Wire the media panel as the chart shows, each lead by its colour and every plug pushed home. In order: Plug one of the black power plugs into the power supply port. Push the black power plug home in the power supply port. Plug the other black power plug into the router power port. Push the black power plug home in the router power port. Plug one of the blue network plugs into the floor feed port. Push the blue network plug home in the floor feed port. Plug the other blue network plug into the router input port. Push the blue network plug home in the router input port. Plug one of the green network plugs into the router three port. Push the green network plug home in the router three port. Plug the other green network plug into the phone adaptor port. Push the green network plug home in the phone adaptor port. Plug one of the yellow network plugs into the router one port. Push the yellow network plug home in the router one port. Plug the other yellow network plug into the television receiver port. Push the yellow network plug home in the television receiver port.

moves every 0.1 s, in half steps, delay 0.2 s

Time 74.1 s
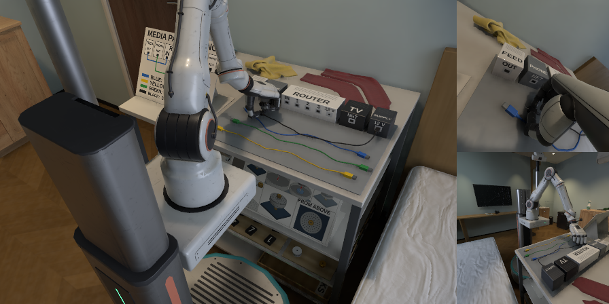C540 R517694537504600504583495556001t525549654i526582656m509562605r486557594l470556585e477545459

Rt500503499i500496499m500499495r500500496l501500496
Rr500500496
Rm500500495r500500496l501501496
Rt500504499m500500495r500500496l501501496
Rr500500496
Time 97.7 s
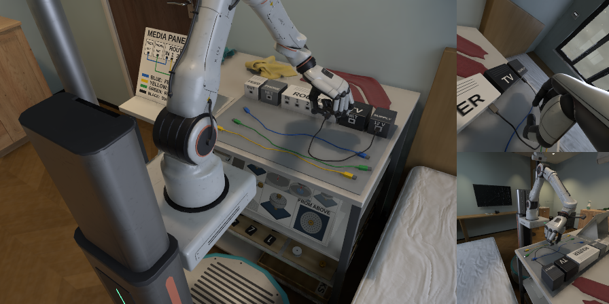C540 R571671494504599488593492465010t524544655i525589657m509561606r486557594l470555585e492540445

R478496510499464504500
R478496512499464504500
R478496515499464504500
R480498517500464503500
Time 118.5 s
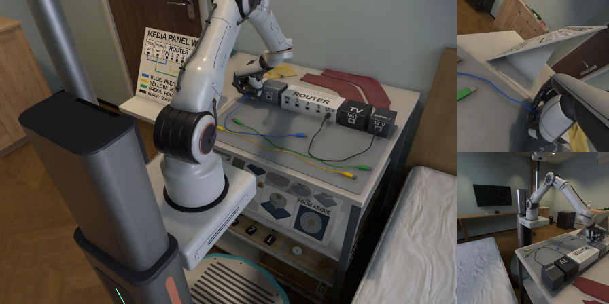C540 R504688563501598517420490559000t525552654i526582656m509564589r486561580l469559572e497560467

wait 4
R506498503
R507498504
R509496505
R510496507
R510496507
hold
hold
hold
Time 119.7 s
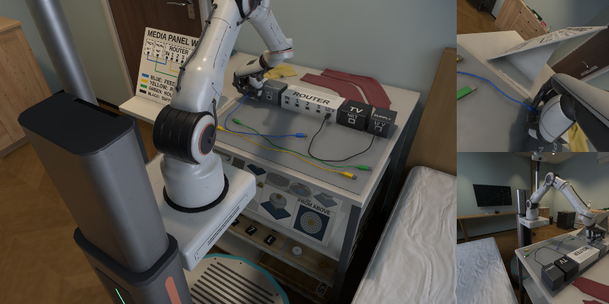C540 R504688563501598518419490558000t525552654i526582656m509564589r486561580l469559572e497560467

hold
R507496504506502497500
R504496501512502492500
R504496498517502491500
R504496498518502489500
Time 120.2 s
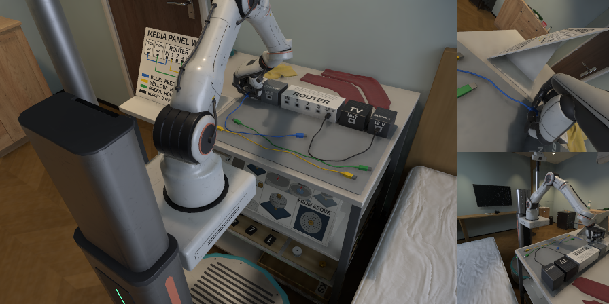C540 R504687563504597522419490557000t525552654i526582656m509564589r486561580l469559572e496558466

R504496501518502486500
R506496503516502488500
R506496503514500491500
R506498503510500492500
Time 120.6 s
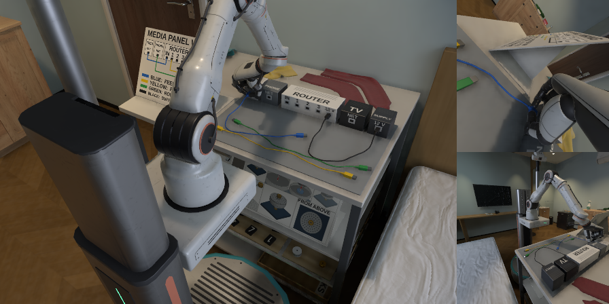C540 R505687564513593535418490557000t525552654i526582656m509564589r486561580l469559572e494554464

hold
R509496505
hold
hold
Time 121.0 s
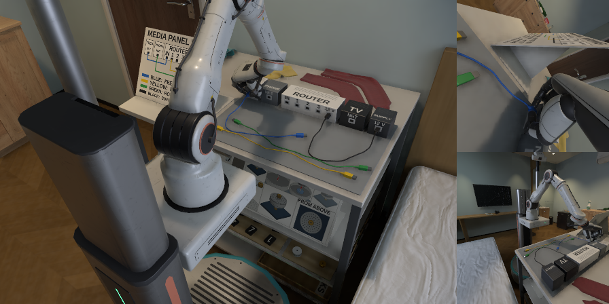C540 R505687564516591538418491556000t525552654i526582656m509564589r486561580l469559572e494554463

R503498500
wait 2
Rt500504499i501495498
Rt500499500i500499500
R501498499i500501500
Rt500498500i500502500
Rt500498500i500502500
Rt500497500i500502500
Ri499502500
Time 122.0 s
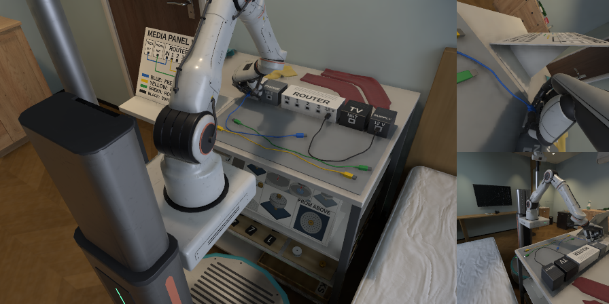C540 R506687565516591538418491557003t525550654i526585656m509564589r486561580l469559572e494554463

hold
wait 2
Ri500499500
hold
R498498496
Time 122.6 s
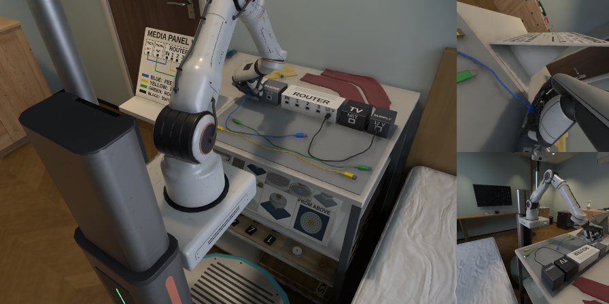C540 R506687565516591538418491557006t525547654i525586656m509564589r486561580l469559572e494554463

R494500492497500500500
R491500489496500499500m500499503r501499502l500499502
R489500488494500497500t500499500i500501500m500499508l500498505
R489500488494500497500t499499500m500498510r500497509l500498504
R489502488496502499500m500499510r499498506l501498507
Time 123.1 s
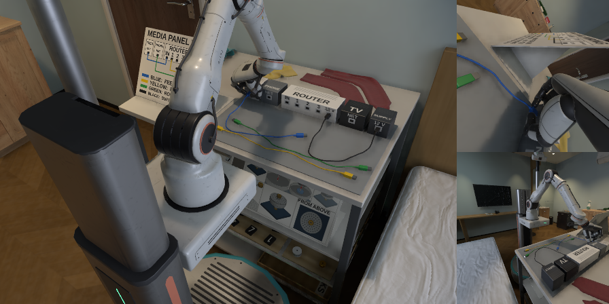C540 R504688563517592535418493557006t525547654i525586656m509562595r487560582l469557576e493553463

R492502490496502499500m500500507l501500505
Rm500500503r500500503l501500504
Rm500500503r500500503l501500502
Rr500500503l500500502
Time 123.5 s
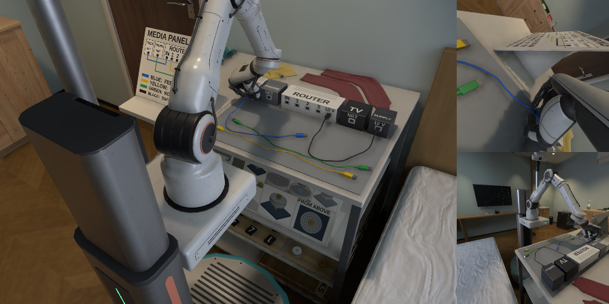C540 R503688562518593533418495558006t524546654i525587657m509562603r486558588l469557581e492552463

Rr500500503l500500502
Rr500500503l500499502
Rl501499501
R500498497t500505500i500495500r500499501
R500500494
R500500492i501495500
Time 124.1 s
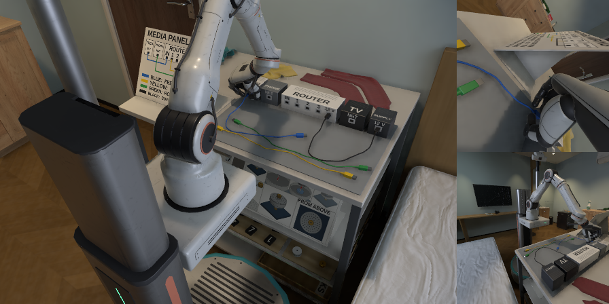C540 R503688562518593533418495558006t524547654i525587657m509561605r486558593l470556584e492552463

Rt500503500i501495500
Ri501495500
Rt500503500i500495500
Rt500503500i500498500
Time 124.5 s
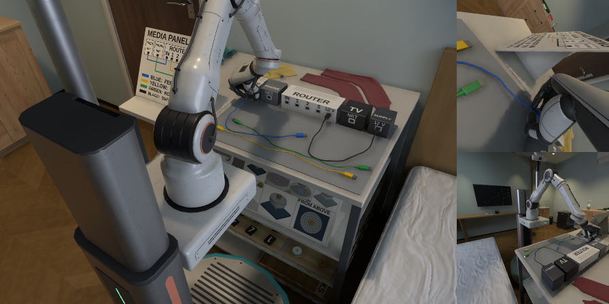C540 R503688561518593533418495558000t524552654i526579657m509561605r486557593l470555584e492552462

Rt500502499i500497498
Rt501508495i502491494m500500497r500501497l500501497
R503498500t502516492i503484491m500499495r500500496l501500496
R504496501t503518491i504482490r500500496l501501496
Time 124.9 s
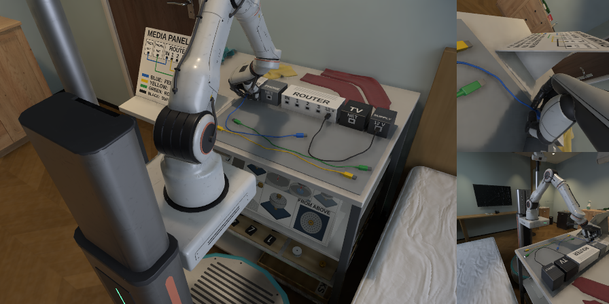C540 R503689561518593533418495558000t525554654i527577656m509561603r486557592l470556582e492552462

R506496503t503518491m500500495r500500496l501501496
R506496505t503519490i504482489m500500495r500500496
R507496507m500500495r500501496l500501497
R509494508m500500496r499501496l500501497
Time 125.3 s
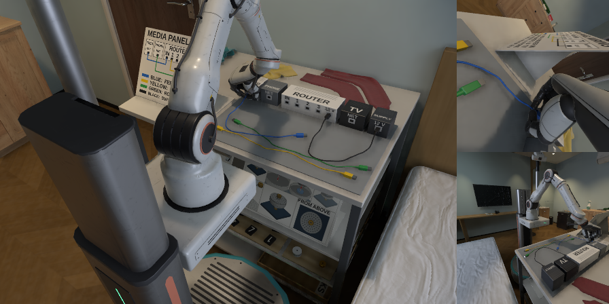C540 R503689561518593533418495557000t525555653i527576655m510561597r486557587l470557578e492552463

R510496509m500500496r499501496l500501497
R512496508m500501496r500501496l500501497
R513496509
Rm500502498r500502498l500501498
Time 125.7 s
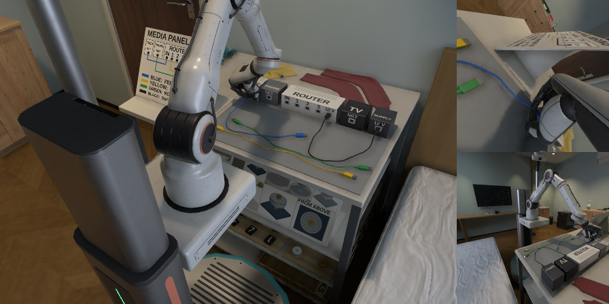C540 R503689562518593533418496557000t525555653i527576655m510562591r486558581l469559573e492553463

R515494511
Rm500502498r499502499
hold
hold
hold
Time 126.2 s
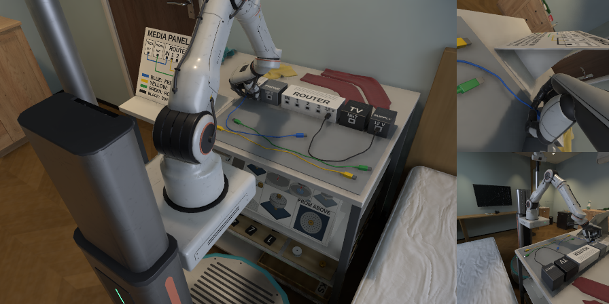C540 R503689562518593533418496557000t525555653i527576655m510564589r486560580l469560572e492553463

R509494505
R507494501
R504494498
R501494496
R500494494
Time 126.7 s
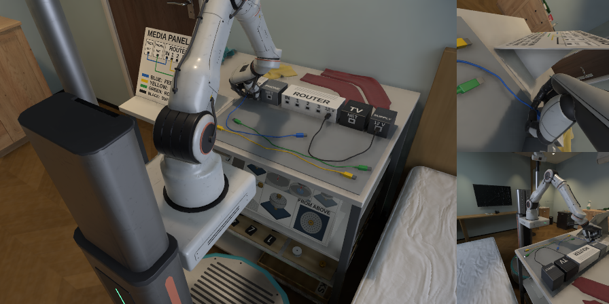C540 R503689562518593533418496557000t525555653i527576655m510564589r486560580l469560572e492553463

R500494492
R500496492
R498496493
hold
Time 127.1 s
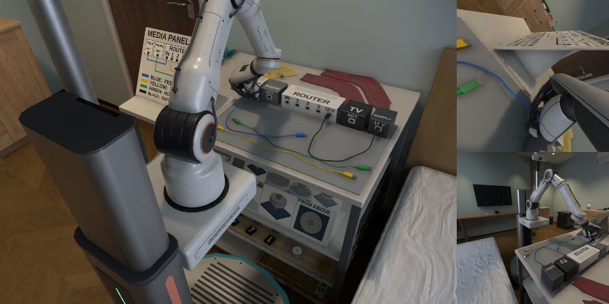C540 R503688562518593533418496558000t524555653i526576656m510564589r486560580l469560572e492552463

hold
hold
R498498496t502516492i503484491m499499502l501499501
Rt501506496i501495496m499498507r500499502l500500503
R501498496t500493501i498508500m500497511r500497509l502496507
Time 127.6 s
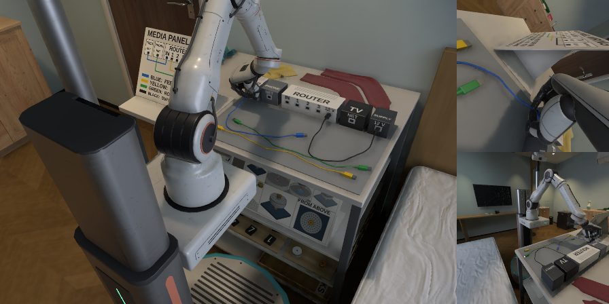C540 R503688562518593533418495558000t524555654i526576656m510564589r486560580l469560572e492552463

Rt500489502i498513500m500500509r500497512l501497510
R498496496t500488503i498513501m500500505l501498508
R498492496t500494501i499507501m500500503r500500505l500500505
R498486496t500499499i499501500m500500503r500500502
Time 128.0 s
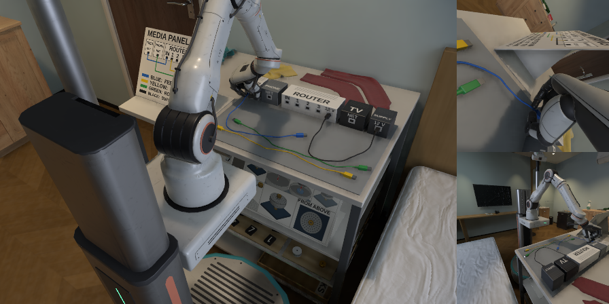C540 R503688561518593533418495558006t524547655i525586656m509562600r486557590l470556582e492552463

R497480494i500499500m500500503
R495472493m500500503
R495468490
R499476489499506501500
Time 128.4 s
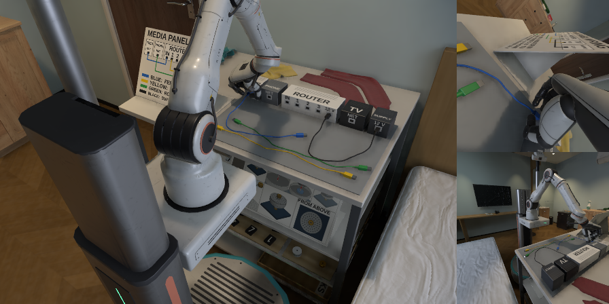C540 R503685561518593533418495558010t524544654i525590656m509561603r486557594l470556585e491549460

R504486487497512503500
R508488485496520504500
R512484484494526503500
R515482481493530505500
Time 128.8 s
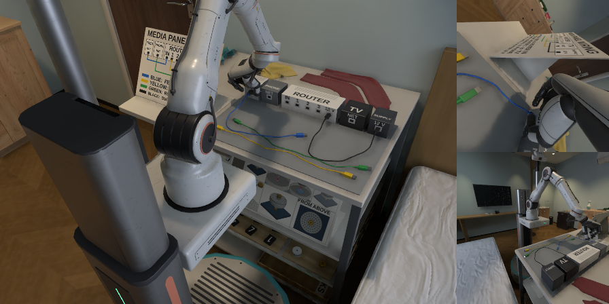C540 R503681559519593531422495563010t524544654i525590657m509561605r486557594l470556585e489546457

R513482479495532506500
R511488485497522503500
R504496493
hold
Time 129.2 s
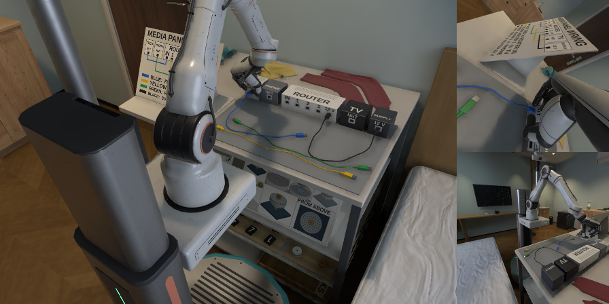C540 R506678555521595522439495579010t524544654i525590657m509561605r486557594l470556585e487542453

hold
R508492488499514501500
R514486478496530504500
R517484475496536507500
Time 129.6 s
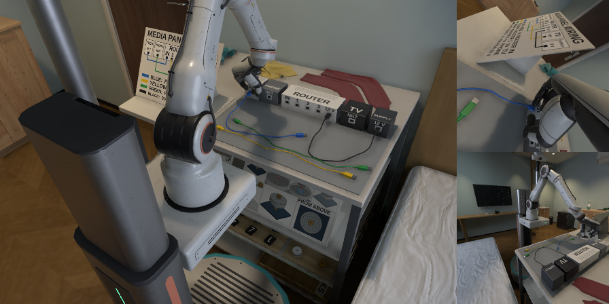C540 R507677554521596520443495582010t524544654i525590657m509561605r486557594l470556585e486541452

R517486475496536507500
R517490475495536506500
R517492475495536506500
R517494472496536504500
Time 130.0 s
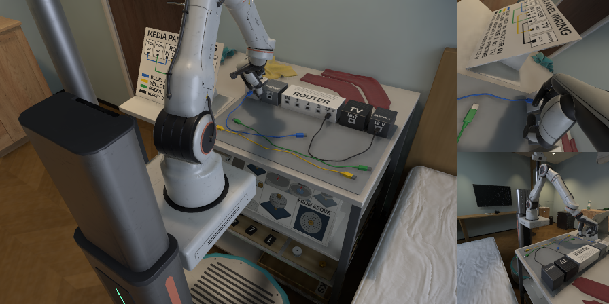C540 R510675549520597513464495593010t524544654i525590657m509561605r486557594l470556585e484538447

R518494471496536504500
R518494474496534504500
R521494476496536504500
R521496476497536506500
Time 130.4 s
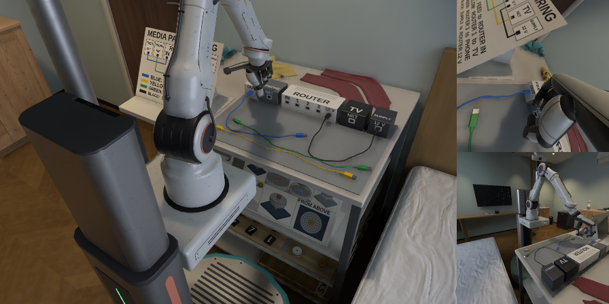C540 R514674544518598504492497600010t524544654i525590657m509561605r486557594l470556585e482536444

R521496476499536504500
R521494473497536503500
R518494474497536503500
R518496474499534504500
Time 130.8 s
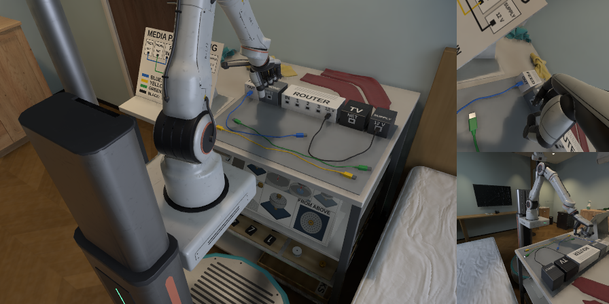C540 R519673539513599499519499598010t524544654i525590657m509561605r486557594l470556585e480534441

R518498474499534504500
R517500472499536504500
R517500472499536504500
R517498472499536504500
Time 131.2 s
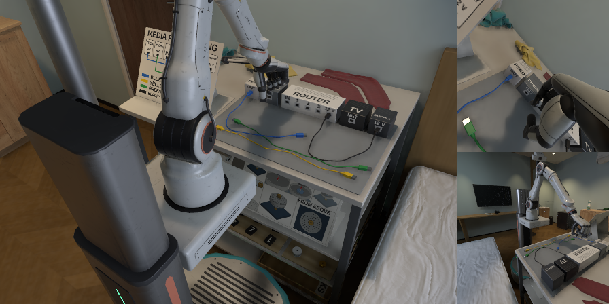C540 R523673533508600495545501589010t524544654i525590657m509561605r486557594l470556585e479533440

R517496472499536504500
R516496474499536501500
R516498474499536501500
R514498475500536503500
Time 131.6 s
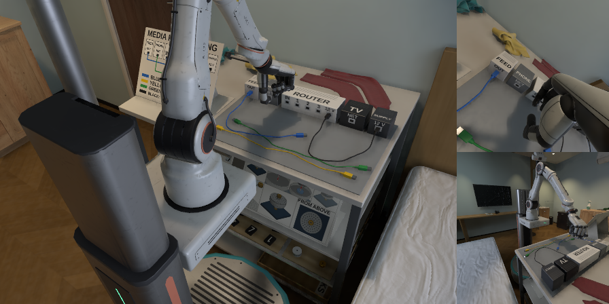C540 R527673528502600493568503573010t524544654i525590657m509561605r486557594l470556585e479533439

R516498477500536503500
R516500477499536501500
R514500475499536501500
R516500477499534501500
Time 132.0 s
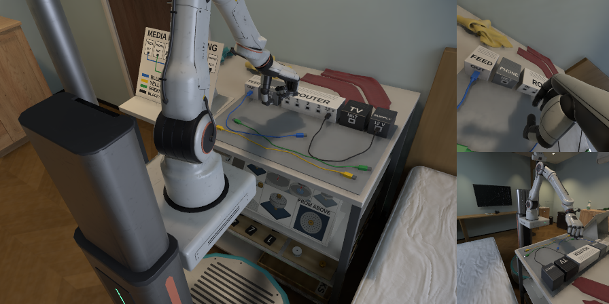C540 R531672522498600494586505551010t524544654i525590657m509561605r486557594l470556585e478533439

R516502477500532500500
R511502485500520500500
R503500494
hold
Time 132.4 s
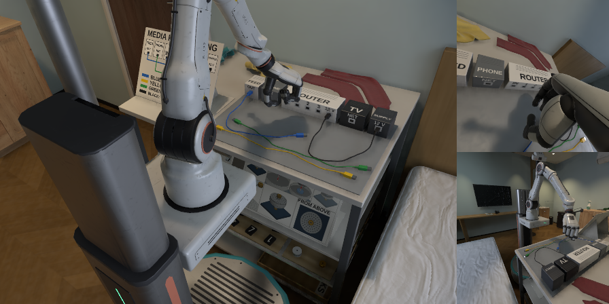C540 R534673518495600495596506528010t524544654i525590657m509561605r486557594l470556585e479533440

hold
R506498487500516500500
R513500477500532500500
R516500474501536501500
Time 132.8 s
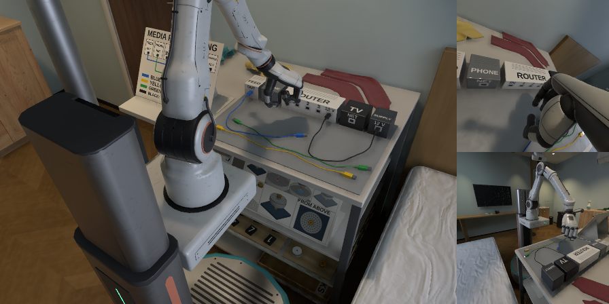C540 R534673517495600495596506526010t524544654i525590657m509561605r486557594l470556585e479533440

R516500474501536501500
R516502477500536500500
R514504478499538499500
R514504478499538499500
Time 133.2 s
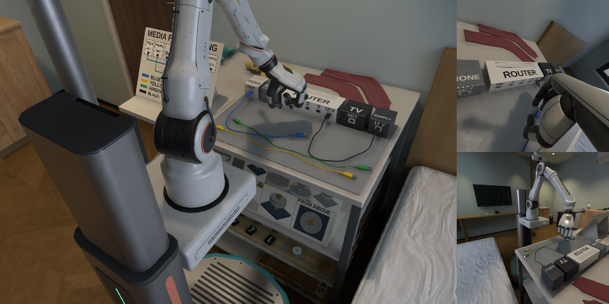C540 R538673511493600498600507495010t524544654i525590657m509561605r486557594l470556585e480534442

R512502478500536500500
R512504478500536500500
R512504478499536499500
R510504480499536499500
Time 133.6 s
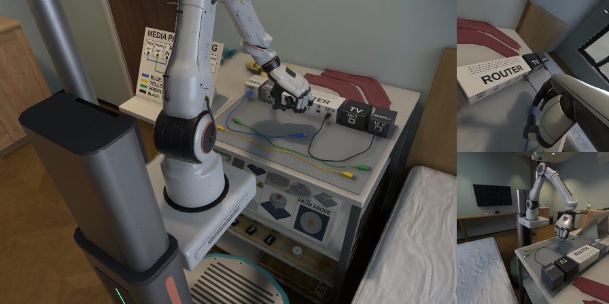C540 R541674507493600501594507467010t524544654i525590657m509561605r486557594l470556585e482536445

R509504481499536499500
R506502484499536499500
R505502486499536499500
R505504488499536499500
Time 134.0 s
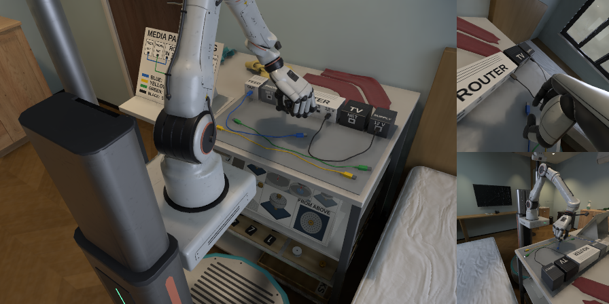C540 R543675503494600502583506445010t524544654i525590657m509561605r486557594l470556585e485539449

R505506488499536499500
R504508490497534497500
R504510490497536497500
R504512490497536497500
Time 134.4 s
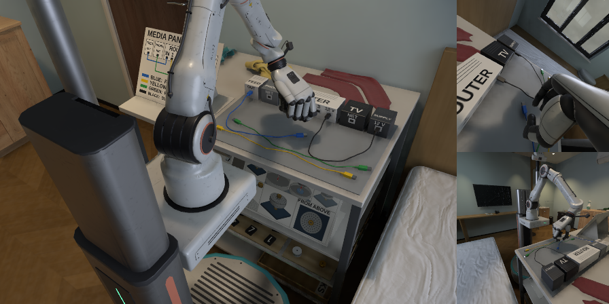C540 R544677501497600502565504424010t524544654i525590657m509561605r486557594l470556585e488543453

R504512490497536497500
R502514491497536497500
R503516494496536499500
R501518493496534499500
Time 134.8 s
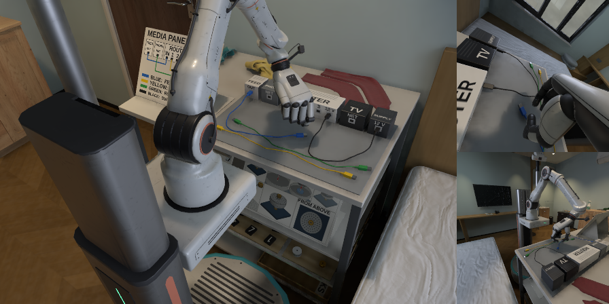C540 R545679499500600500541501409010t524544654i525590657m509561605r486557594l470556585e492548458

R501516493496534499500
R500514494496532499500
R498514496496530499500
R498512496497522500500
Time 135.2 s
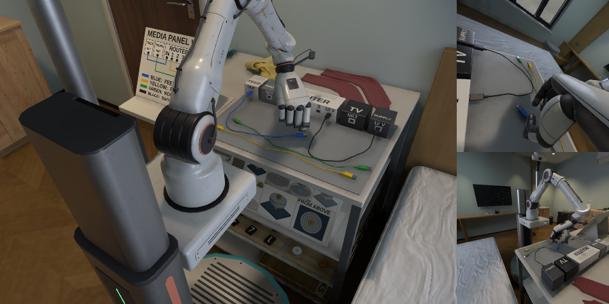C540 R546683498501600496513496401010t524544654i525590657m509561605r486557594l470556585e497555463

R501508496499516499500
hold
hold
hold
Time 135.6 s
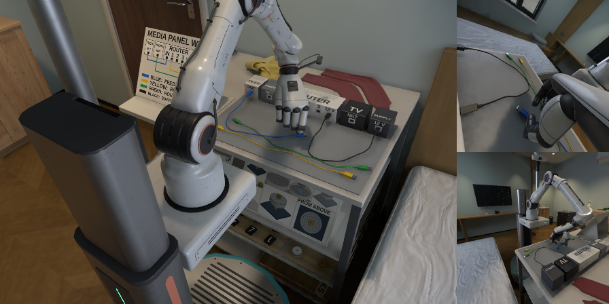C540 R546686497501600494500494400010t524544654i525590657m509561605r486557594l470556585e499558465

R501506499501502501500
R503512497500506500500
R503520497500512500500
R504526498500514500500
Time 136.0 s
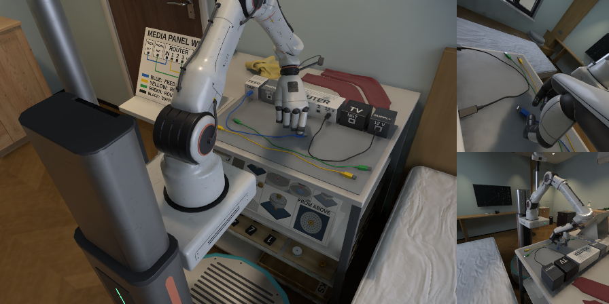C540 R546687497501600494498494400010t524544654i525590657m509561605r486557594l470556585e500559465

R506528497
R503526497501504501500
R501518499
R501512499
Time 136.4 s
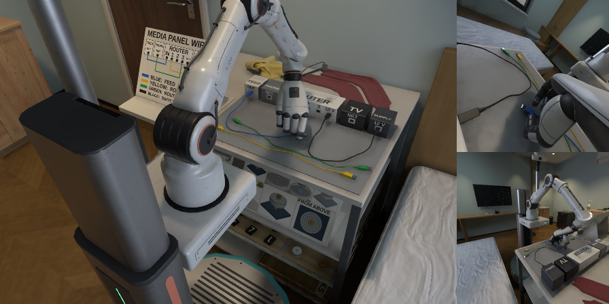C540 R546693497500600494491494401010t524544654i525590657m509561605r486557594l470556585e503564467

R500506500
hold
Ri500499500
Rt501503500i501496499m500500498r500500497l501500497
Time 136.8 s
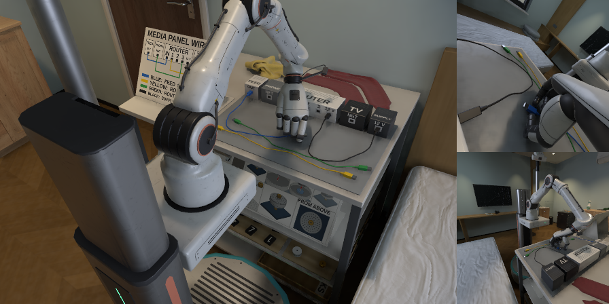C540 R547695497500600494490495401009t524545654i525589656m509561605r486557594l470556585e503565468

Rt501505499i501494498m500500495r500500496l501500496
Rr500500496
Ri500498500m500500495r500500496l501501496
Rm500500496r500500496
Rt500500501m500500496r500501496l501501497
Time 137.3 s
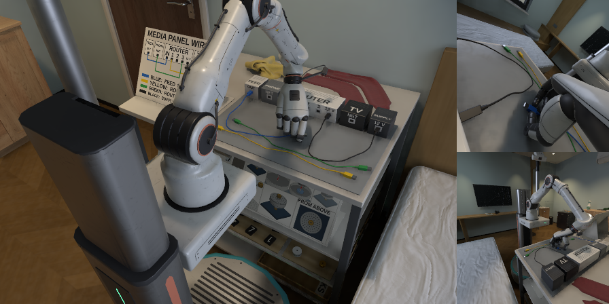C540 R547695497500600495490495401002t525550652i526584655m509561598r486557588l470557579e503565468

Rt500501501i500499501m500500496r500501496l500501497
Rm500500496r500501496l500501497
Rt500502500i500498500m500501497r500501497l500501497
Rt500502500m500502498r499502498l500501498
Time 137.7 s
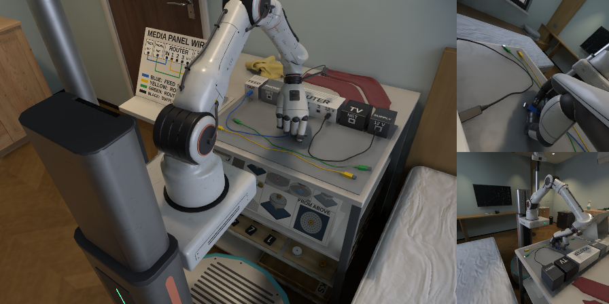C540 R547695497500600495490495401001t525550653i526583655m509561593r486558583l470558575e503565468

Ri500498500
Rr499502499
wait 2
R500496497
R498488496
R500482497t500503500i500498500
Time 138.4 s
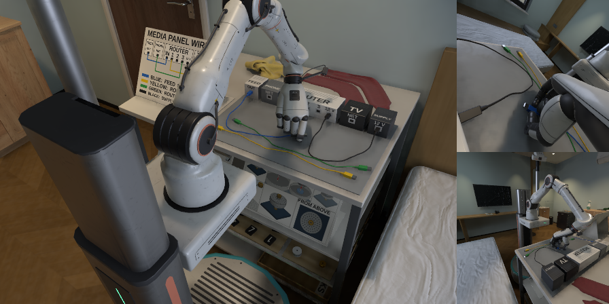C540 R547694497500600494490494401001t525550653i526583656m509563591r485560581l469559574e503565468

R500480500i500497499
R499480499
R499480499t500503499
R500480497
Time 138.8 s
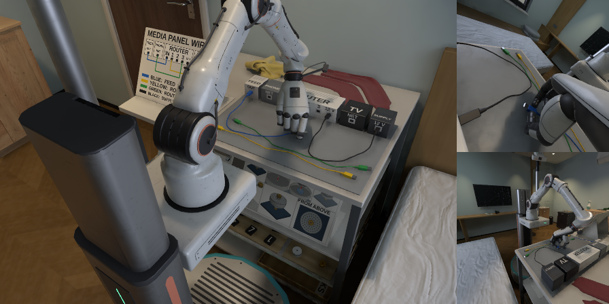C540 R547691497500600495490495401001t525551654i526583656m509563591r485560581l469559574e503563466

R500480497
R499484499
R499490499
hold
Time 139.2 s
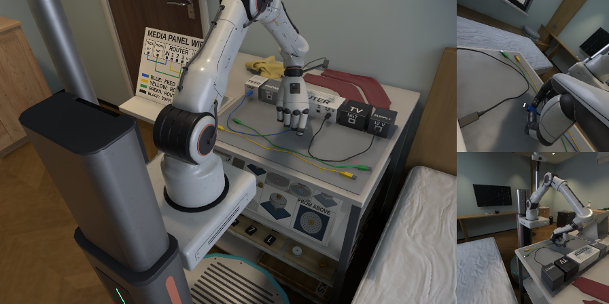C540 R547687497500600495491495401001t524551654i526583656m509563591r485560581l469559574e502560465

R500498497
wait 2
R497498503500494500500t501504498i501496498
R495498509500486500500t501507497i501493497
R491496519499480499500t501508497i501492497m500500499
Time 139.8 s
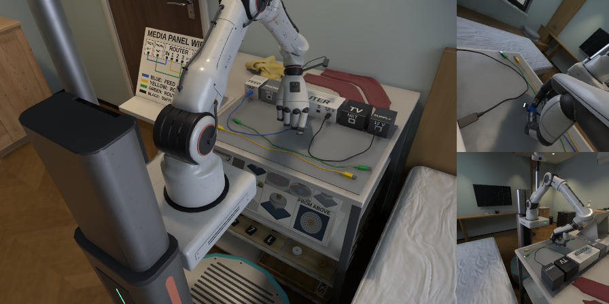C540 R547687497500600494491494401001t524551654i526583656m509563591r485560581l469559574e501560465

R489494525499474499500i501492496r500501499l500500499
R486496530500468500500t501508497m500501498r500501498
R486496533500464500500
R485498538501464499500
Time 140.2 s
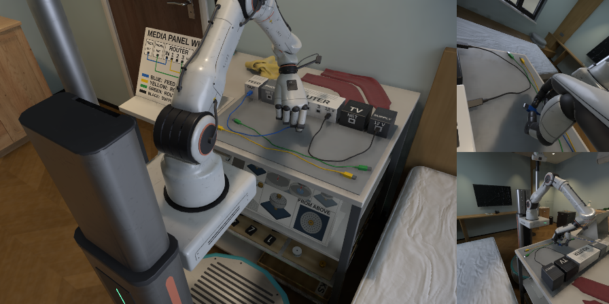C540 R545686502501600494508494401000t524552654i526582656m509563591r486561581l469559573e497560467

R485498540501464499500
R486498539500464500500
R488498540500464500500
R487500542501464499500
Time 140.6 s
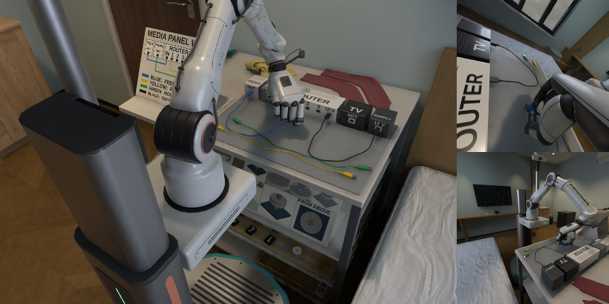C540 R542686511503600494535494407000t524552654i526582656m509564589r486561580l469559573e491559470

R488502543501464499500
R488502546501462499500
R488504546501464499500
R488504540501468499500
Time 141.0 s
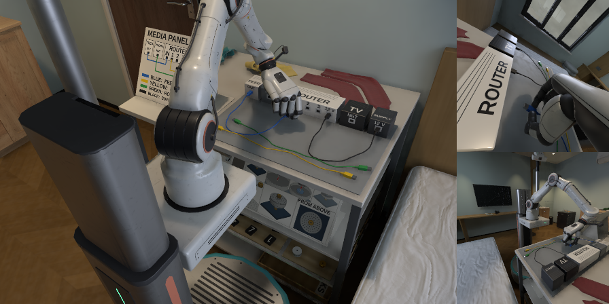C540 R539686522505600495563493423000t525552654i526582656m509564589r486561580l469559573e486560472

R489504536501470499500
R492504530501478499500
R494502522501484499500
R499500510
